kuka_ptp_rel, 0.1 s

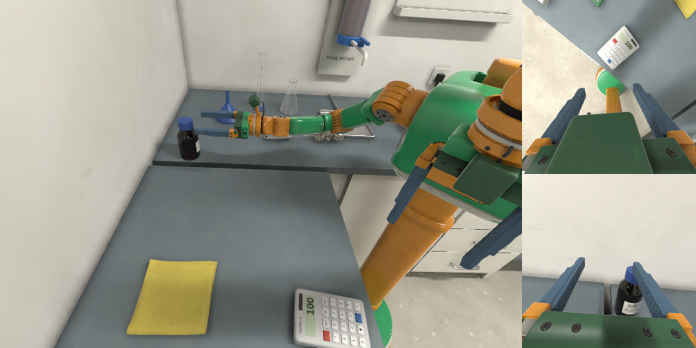R joints -35 37 45 105 -24 -25 -110, 323 -593 1040, 68 -74 -2, -74 -68 4, 80. L joints 126 -10 -97 34 -58 112 -132, 380 -2 1160, 0 0 -100, 0 -100 0, 80. Torso joints 822. Camera 676 -35 1416, -56 -50 -66, -70 71 6

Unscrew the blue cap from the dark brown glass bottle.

R: PTP_REL {A1 0.12, A2 -1.60, A3 0.02, A4 -0.42, A5 -0.23, A6 -1.81, A7 0.41}
L: PTP_REL {A1 -0.02, A2 -0.08, A3 -0.02, A4 -0.14, A5 -0.02, A6 0.03, A7 -0.07}
